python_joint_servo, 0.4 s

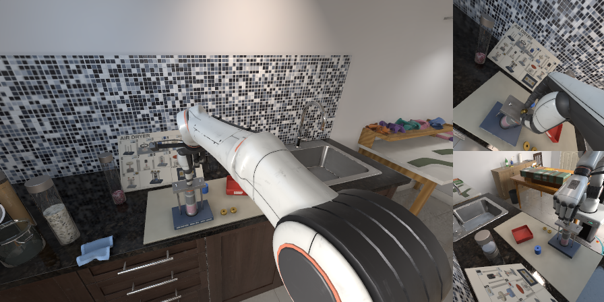R joints -14 1 95 -21 55 -5, 636 144 197, 0 0 -100, 99 11 0, 6, tips 21 47 176, 22 86 178, 9 62 105, -14 57 93, -30 55 84. Torso joints 430. Camera 30 136 618, 86 -20 -46, -23 -97 0
arm.servo_j([-0.237, 0.018, 1.663, -0.361, 0.959, -0.081])
arm.gripper.move(0.006)
arm.move_thumb(0.021, 0.047, 0.176)
arm.move_index(0.022, 0.086, 0.178)
arm.move_middle(0.009, 0.062, 0.105)
arm.move_ring(-0.014, 0.057, 0.093)
arm.move_little(-0.030, 0.055, 0.084)
torso.move(0.430)

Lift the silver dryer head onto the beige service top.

arm.servo_j([-0.237, 0.018, 1.670, -0.359, 0.951, -0.078])
arm.gripper.move(0.008)
arm.move_thumb(0.021, 0.045, 0.177)
arm.move_index(0.022, 0.088, 0.178)
arm.move_middle(0.009, 0.062, 0.106)
arm.move_ring(-0.014, 0.057, 0.094)
arm.move_little(-0.030, 0.055, 0.085)
